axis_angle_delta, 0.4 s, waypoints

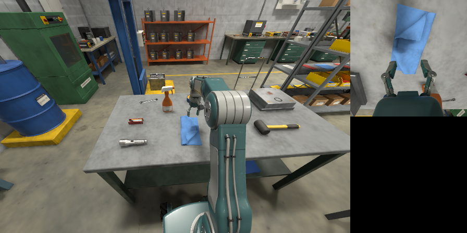R 559 -47 144, -16 4 -99, -12 99 6, 51. Base. Head -8 42. Camera 25 143 630, 74 -10 -67, -14 -99 0

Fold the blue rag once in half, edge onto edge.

position: 7.8 -2.0 -9.4; rotation: 0.27 -0.41 0.87 18.8; gripper: 4.0
base: 0.0 0.0 0.0
